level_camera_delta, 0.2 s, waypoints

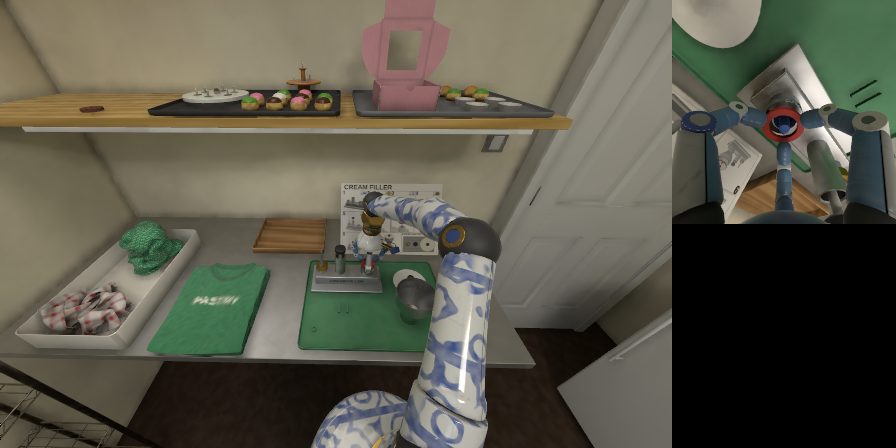R 115 624 597, 0 100 0, -93 0 -38, 40, tips 0 -29 132, 24 14 132, -24 14 132. Base. Camera 721, 0 60 80, 100 0 0

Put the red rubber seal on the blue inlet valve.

R499503499500500501485t500505498i493497496m505496497 B500500500
